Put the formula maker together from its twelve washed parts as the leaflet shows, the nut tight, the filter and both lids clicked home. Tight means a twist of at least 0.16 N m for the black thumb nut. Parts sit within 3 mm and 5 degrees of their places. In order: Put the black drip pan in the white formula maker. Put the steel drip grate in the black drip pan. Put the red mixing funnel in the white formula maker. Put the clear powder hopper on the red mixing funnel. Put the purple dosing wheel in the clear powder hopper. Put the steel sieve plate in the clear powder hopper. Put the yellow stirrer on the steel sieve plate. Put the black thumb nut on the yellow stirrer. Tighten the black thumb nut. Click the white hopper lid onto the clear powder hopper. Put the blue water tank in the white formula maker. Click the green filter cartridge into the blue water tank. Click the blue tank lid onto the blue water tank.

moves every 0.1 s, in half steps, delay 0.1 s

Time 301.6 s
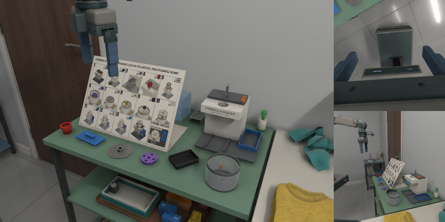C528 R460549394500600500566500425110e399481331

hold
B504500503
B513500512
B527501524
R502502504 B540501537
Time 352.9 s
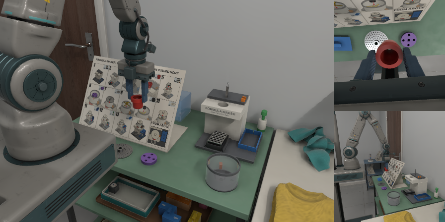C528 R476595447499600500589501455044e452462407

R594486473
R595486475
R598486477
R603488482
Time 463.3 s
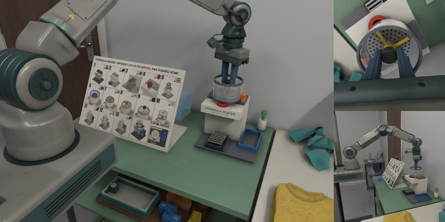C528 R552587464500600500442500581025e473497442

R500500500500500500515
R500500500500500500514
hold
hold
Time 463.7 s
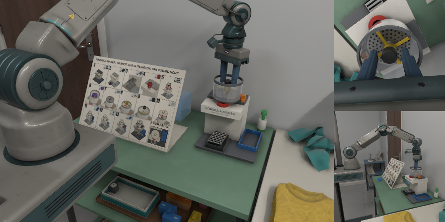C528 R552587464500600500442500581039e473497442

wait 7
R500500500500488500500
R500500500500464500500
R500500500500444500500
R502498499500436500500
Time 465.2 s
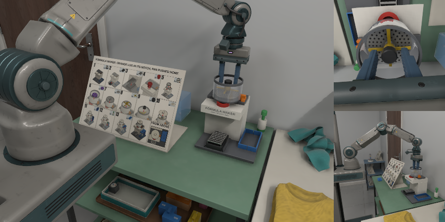C528 R552587464500600500407500537039e475495438

R500500500500434500500
R500500500501434502500
R499500498501436502500
R502500499500436500500
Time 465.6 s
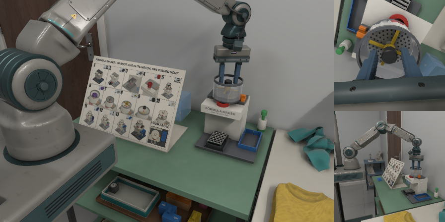C528 R552587464499600500401499486039e478493434

R500500500502434499500
R500500500500434500500
R499500498500436500500
R500498500500436500500
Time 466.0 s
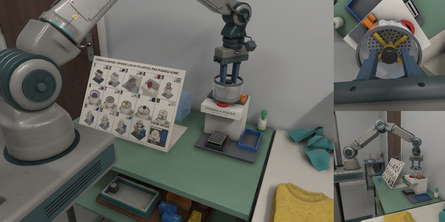C528 R552587464500600500415500448039e479492432

R500498500500436500500
R500500500500434500500
R500502500501434502500
R500500500501436502500
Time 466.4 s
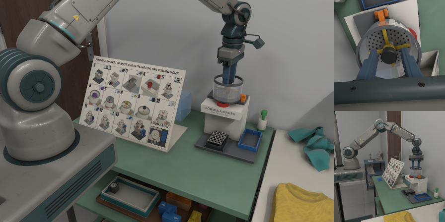C528 R552587464500600500452500412039e482490428

R500498500500436500500
R500500500500434500500
R500500500500434500500
R500500500500436500500
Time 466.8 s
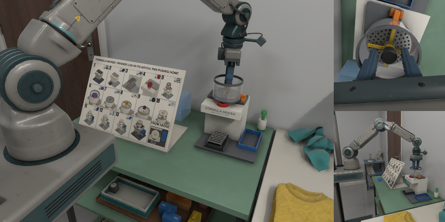C528 R552587464499600500497500400039e484490425

R500498500500436500500
R500500500500436500500
R500500500500434500500
R500500500500446500500
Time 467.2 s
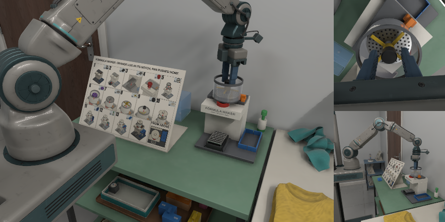C528 R552587464500600500542500409039e486490422

R500500500500472500500
R500500500500492500500
hold
hold
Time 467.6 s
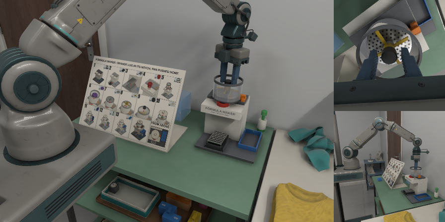C528 R552587464500600500558500419039e487489421

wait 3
R500500500500500500496
hold
R500500500500500500496
hold
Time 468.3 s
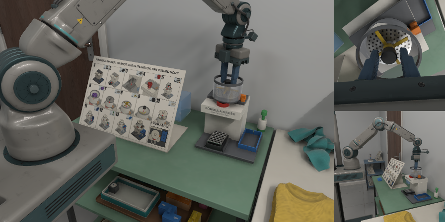C528 R552587464500600499558500419031e487489421

R500500500500500500496
hold
R500500500500500500496
hold
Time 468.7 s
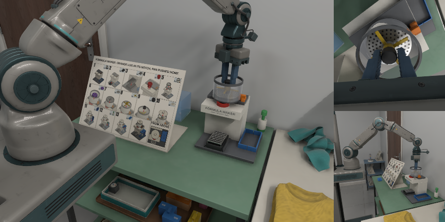C528 R552587464500600500558500419025e487489421

R499500498500500500496
hold
R499500498500500500496
hold
R500500500
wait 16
R500500500500516500500
R500500500500546500500
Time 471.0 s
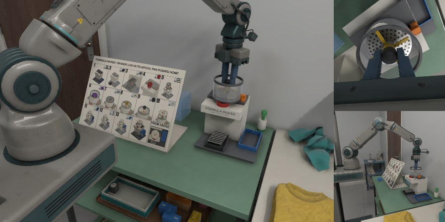C528 R552587464500600500558500419025e487489421

R500500500500572500500
R500500500500582500500
R500500500500584500500
R500500500500584500500
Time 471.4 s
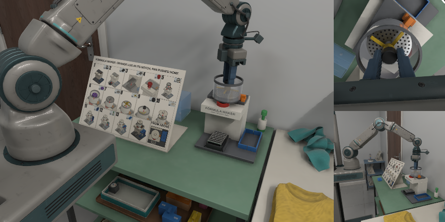C528 R552587464499600500519500402025e485490424

R499500498500584500500
R499500498500584500500
R499500498500584500500
R500500500500584500500
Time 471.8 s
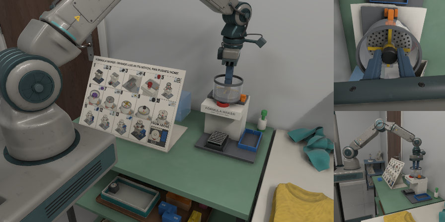C528 R552587464499600500453500411025e481491429

R500500500500584500500
R500500500500584500500
R500500500500584500500
R500500500499584498500
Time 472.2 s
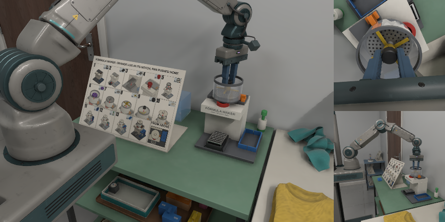C528 R552587464499600500412500453025e479492433

R500500500499584498500
R500500500500584500500
R500500500500584500500
R500500500500584500500
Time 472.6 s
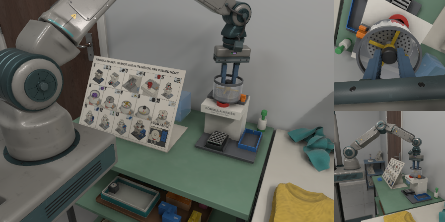C528 R552587464500600500400500503025e477493436

R500500500498584501500
R500500500498584501500
R500500500500584500500
R500500500500570500500
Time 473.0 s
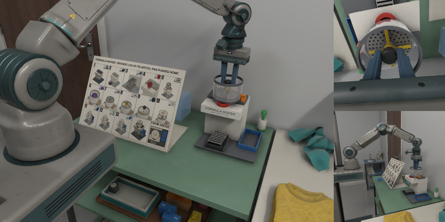C528 R552587464499600500424500565025e474496441

R500500500500538500500
hold
hold
R500500500500500500514
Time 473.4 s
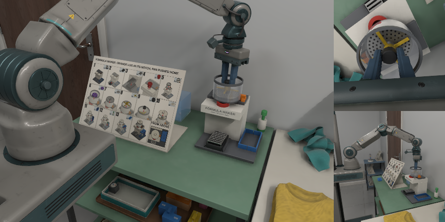C528 R552587464500600500442500581025e473497442

hold
hold
hold
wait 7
R500500500500488500500
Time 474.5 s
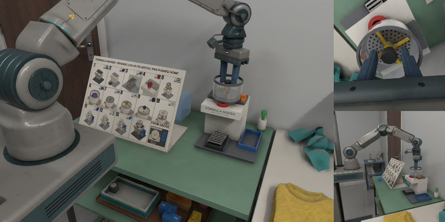C528 R552587464500600500442500581039e473497442

R500500500500464500500
R500500500500444500500
R502498499500436500500
R500498500500434500500
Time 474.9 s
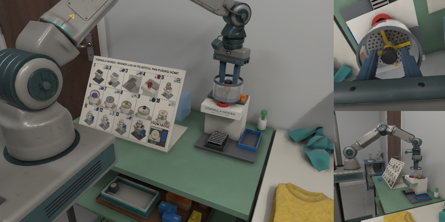C528 R552588464499600500422500563039e474496440

R500498500500434500500
R499500498500434500500
R500500500500436500500
R500500500501436502500
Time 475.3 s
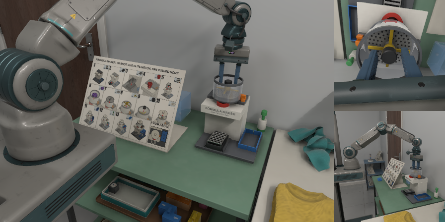C528 R552587464500600500401500515039e476494437

R500500500501436502500
R502500499500434500500
R500500500502434499500
R500500500500436500500
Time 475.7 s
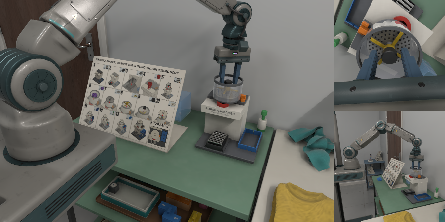C528 R552587464499600500403499474039e478493434

R499500498500436500500
R500500500500434500500
R500500500500434500500
R500498500500436500500
